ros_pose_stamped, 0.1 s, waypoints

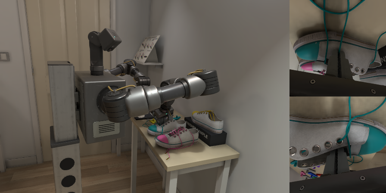R 446 1 63, 17 40 -90, -98 -3 -20, 3. L 445 41 65, 18 -60 -78, 98 2 20, 3. Base. Camera -154 -898 507, 45 86 -25, 89 -46 4
right_pose: {position: {x: 0.4464, y: 0.0008, z: 0.0632}, orientation: {x: -0.715, y: 0.663, z: 0.074, w: 0.210}}
right_gripper: {position: 0.0032}
left_pose: {position: {x: 0.4449, y: 0.0414, z: 0.0654}, orientation: {x: 0.682, y: 0.652, z: -0.152, w: 0.295}}
left_gripper: {position: 0.0034}
base: {forward: 0.0000, left: 0.0000, turn_left: 0.000}

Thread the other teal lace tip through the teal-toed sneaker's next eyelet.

right_pose: {position: {x: 0.4461, y: 0.0006, z: 0.0635}, orientation: {x: -0.710, y: 0.668, z: 0.076, w: 0.209}}
right_gripper: {position: 0.0034}
left_pose: {position: {x: 0.4448, y: 0.0413, z: 0.0657}, orientation: {x: 0.682, y: 0.652, z: -0.152, w: 0.294}}
left_gripper: {position: 0.0057}
